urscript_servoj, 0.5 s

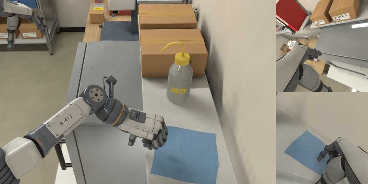R joints -15 113 14 95 57 -68 78, 470 -531 1486, 17 -28 -94, 55 -76 33, 60, tips 21 -29 116, 21 57 125, 6 35 73, -9 27 77, -18 29 82. L joints 136 11 -88 83 98 -95 72, 415 -37 1623, 0 0 -100, -100 0 0, 96, tips 15 12 123, 21 -106 124, 4 -106 125, -13 -107 122, -28 -104 102. Torso joints 945. Camera 83 -827 2124, 53 50 -68, 69 -73 0
servoj([-0.2597, 1.9718, 0.2413, 1.6596, 0.9909, -1.1802, 1.3559]) # right
rq_move(96) # right
set_thumb([0.021, -0.029, 0.116]) # right
set_index([0.021, 0.057, 0.125]) # right
set_middle([0.006, 0.035, 0.073]) # right
set_ring([-0.009, 0.027, 0.077]) # right
set_little([-0.018, 0.029, 0.082]) # right
servoj([2.3696, 0.1962, -1.5325, 1.4457, 1.7109, -1.6567, 1.2590]) # left
rq_move(0) # left
set_thumb([0.015, 0.012, 0.123]) # left
set_index([0.021, -0.106, 0.124]) # left
set_middle([0.004, -0.106, 0.125]) # left
set_ring([-0.013, -0.107, 0.122]) # left
set_little([-0.028, -0.104, 0.102]) # left
set_torso([0.945])

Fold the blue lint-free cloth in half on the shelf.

servoj([-0.3675, 2.0170, 0.2723, 1.6272, 0.9721, -1.1723, 1.4739]) # right
rq_move(95) # right
set_thumb([0.022, -0.029, 0.115]) # right
set_ring([-0.009, 0.031, 0.069]) # right
set_little([-0.016, 0.030, 0.075]) # right
servoj([2.3686, 0.1965, -1.5325, 1.4445, 1.7111, -1.6562, 1.2578]) # left
